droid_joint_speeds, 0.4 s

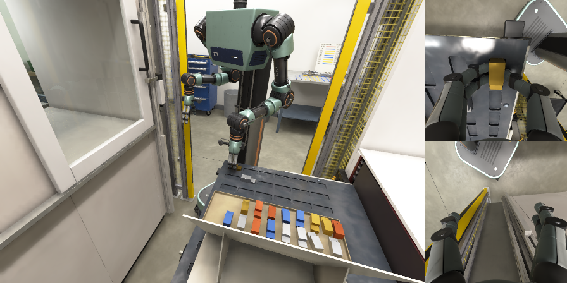R joints -40 -8 137 -6 -96 -37, 206 -222 115, 0 0 -100, 85 52 0, 126, tips 0 -75 146, 12 74 147, -12 74 147. L joints -29 0 116 0 -87 33, 255 236 31, 0 0 -100, -84 -54 0, 20, tips 0 20 145, 12 -17 146, -12 -17 146. Torso joints 846. Base. Camera 833 766 620, -55 -66 -51, -78 63 2

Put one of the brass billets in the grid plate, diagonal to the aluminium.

[0.00, 0.00, 0.00, 0.00, 0.00, 0.00, 0.00, 0.000, 0.000, 0.000, 0.000, 0.000, 0.000, 0.000, 0.000, 0.000, -0.01, 0.00, 0.08, 0.00, -0.07, 0.00, 0.79, 0.000, 0.038, 0.011, 0.000, -0.031, 0.008, 0.000, -0.030, 0.008, 0.000, 0.000, 0.000, 0.000]
